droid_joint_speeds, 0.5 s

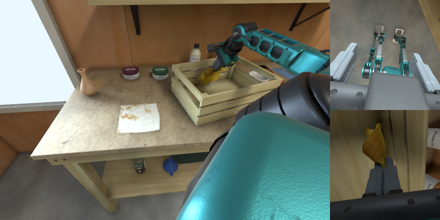R joints 117 110 -108 83 -103 66 -86, 320 -718 127, 43 -26 -87, 75 -43 50, 5. L joints 118 37 -96 116 -65 90 -102, 355 107 245, 0 0 -100, 0 -100 0, 94. Torso joints 237. Camera 93 -65 438, 47 -58 -67, -77 -64 0

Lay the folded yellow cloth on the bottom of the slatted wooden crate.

[-0.10, 0.04, -0.16, 0.02, 0.09, 0.18, 0.01, 1.00, 0.00, 0.00, 0.00, 0.00, 0.00, 0.00, 0.00, 0.00, 0.002]
